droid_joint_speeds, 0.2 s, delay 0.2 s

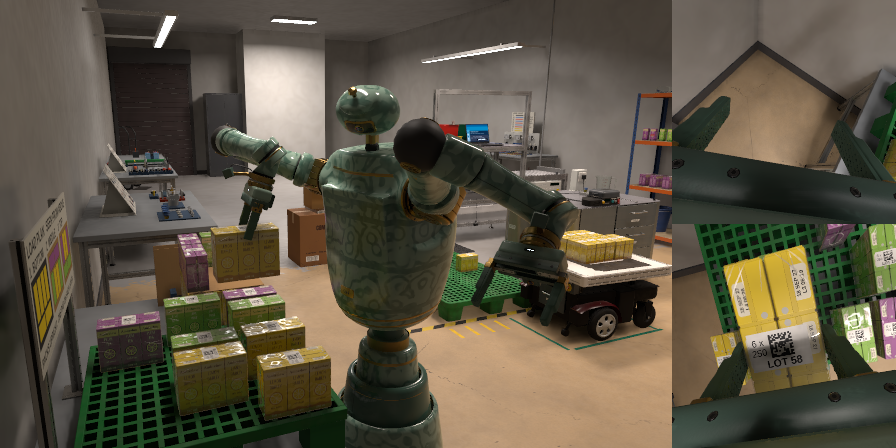R joints 123 35 -95 131 -122 109 73, 391 -124 537, 33 -8 -94, -22 -98 0, 75. L joints 129 26 88 135 55 131 -18, 220 559 514, 74 16 -66, 21 -98 0, 110. Torso joints 322. Base. Camera 920 1043 838, -56 -80 -22, -82 57 0

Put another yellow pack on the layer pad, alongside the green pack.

[0.25, 0.77, -0.15, -0.02, 0.02, 0.09, -0.85, 0.43, 0.01, -0.01, -0.01, 0.00, -0.01, 0.00, 0.00, 0.00, -0.003, 0.000, 0.000, 0.00]
